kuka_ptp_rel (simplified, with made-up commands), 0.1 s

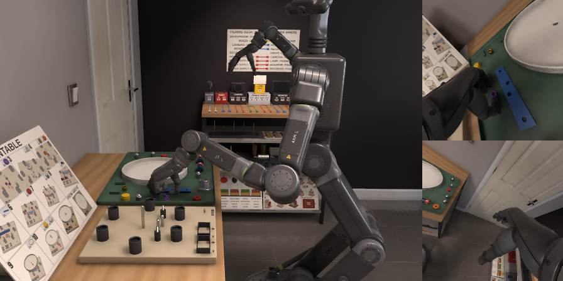R joints 80 87 -37 135 -88 95 -133, 305 -330 353, 0 0 -100, 100 0 0, 96, tips 15 -12 123, 21 106 124, 4 106 125, -13 107 122, -28 104 102. L joints 8 37 -9 110 20 -77 33, 449 339 6, 0 0 -100, -97 -24 0, 15, tips 17 -26 107, 17 -68 107, 6 -44 74, -10 -40 66, -22 -39 60. Torso joints 360. Base. Camera 40 1368 524, 23 -93 -28, -97 -24 1

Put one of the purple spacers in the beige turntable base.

L: PTP_REL {A1 -0.14, A2 -0.03, A3 0.00, A4 -0.34, A5 -0.05, A6 0.44, A7 -0.09}
L: GRIP(15.1)
